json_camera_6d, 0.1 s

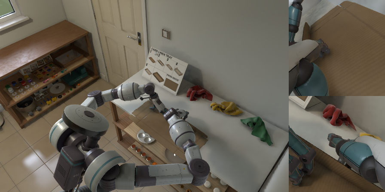R 272 204 1844, 11 67 73, 69 -58 43, 0, tips 83 118 99, 33 97 129, 7 105 138. L 129 161 1950, 9 70 71, -71 -46 54, 119, tips 21 45 130, 30 -160 130, 5 -161 131. Base. Camera 2293, -6 -71 -71
{"right": {"position": [0.272, 0.204, 1.844], "rotation": [-0.719, -0.459, 0.522, 0.687, -0.583, 0.433], "gripper": 0.000, "thumb": [0.083, 0.118, 0.099], "index": [0.033, 0.097, 0.129], "middle": [0.007, 0.105, 0.138]}, "left": {"position": [0.129, 0.161, 1.950], "rotation": [-0.702, 0.549, -0.454, -0.707, -0.457, 0.540], "gripper": 0.119, "thumb": [0.021, 0.045, 0.130], "index": [0.030, -0.160, 0.130], "middle": [0.005, -0.161, 0.131]}, "base": [0.000, 0.000, 0.000]}

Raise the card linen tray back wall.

{"right": {"position": [0.282, 0.200, 1.854], "rotation": [-0.722, -0.457, 0.520, 0.684, -0.585, 0.436], "gripper": 0.000, "thumb": [0.084, 0.117, 0.099], "index": [0.033, 0.093, 0.128], "middle": [0.006, 0.105, 0.138]}, "left": {"position": [0.129, 0.177, 1.967], "rotation": [-0.695, 0.540, -0.475, -0.717, -0.467, 0.518], "gripper": 0.119, "thumb": [0.024, 0.036, 0.137], "index": [0.030, -0.160, 0.130], "middle": [0.003, -0.149, 0.139]}, "base": [0.000, 0.000, 0.000]}
